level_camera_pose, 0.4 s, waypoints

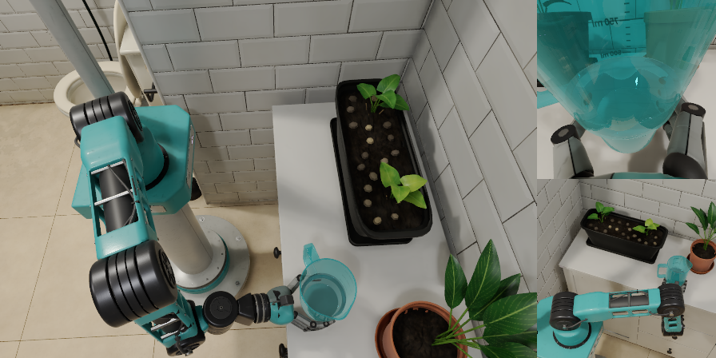R 89 816 147, 95 26 15, 16 1 -99, 77, tips 0 -47 122, 19 45 124, 0 45 123, -19 44 123. Camera 861, -3 87 49, 100 3 0
R522704287595526515516501401077t500500500i500500500m500500500r500500500

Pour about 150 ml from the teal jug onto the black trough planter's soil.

R522686292595526519519502402063t500530497i500485500m500482500r500481499
